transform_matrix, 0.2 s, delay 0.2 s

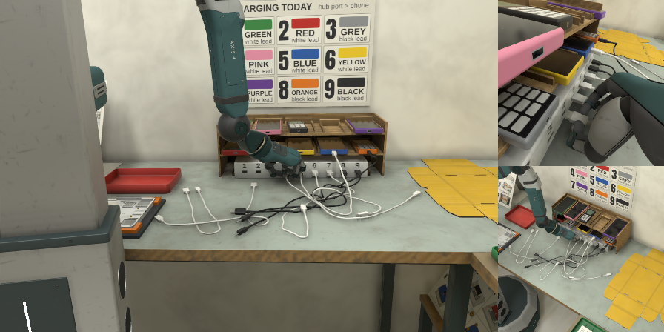R 281 -510 831, 51 -15 -85, -25 -97 2, 4, tips 18 34 107, 18 61 108, 6 45 62. Base. Camera -741 -264 1178, 95 -14 -29, -15 -99 -3
matrix: 0.822 -0.252 0.510 0.281 -0.202 -0.967 -0.153 -0.510 0.532 0.023 -0.846 0.831; gripper: 0.004; thumb: 0.018 0.034 0.107; index: 0.018 0.061 0.108; middle: 0.006 0.045 0.062
base: 0.000 0.000 0.000

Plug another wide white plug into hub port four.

matrix: 0.828 -0.237 0.508 0.289 -0.188 -0.971 -0.148 -0.512 0.528 0.027 -0.849 0.831; gripper: 0.000; thumb: 0.020 0.054 0.094; index: 0.022 0.042 0.096; middle: 0.006 0.045 0.063
